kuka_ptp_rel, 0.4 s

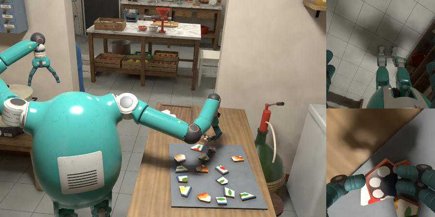R joints -47 54 65 93 74 -102 108, 11 -708 65, 0 0 -100, -85 -53 0, 37, tips 0 -28 130, 12 27 131, -12 27 131. L joints 99 51 -51 96 -75 114 -19, 420 128 314, 0 0 -100, 0 -100 0, 126, tips 0 75 145, 12 -74 147, -12 -74 147. Torso joints 487. Base. Camera -1276 41 993, 83 -30 -46, -32 -95 4

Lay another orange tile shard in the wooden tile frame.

R: PTP_REL {A1 5.23, A2 11.40, A3 -9.86, A4 -0.73, A5 4.39, A6 3.86, A7 6.32}
R: GRIP(22.9)
L: PTP_REL {A1 0.29, A2 0.10, A3 0.15, A4 0.17, A5 0.12, A6 0.12, A7 0.21}
SET_torso({t1 -0.9})
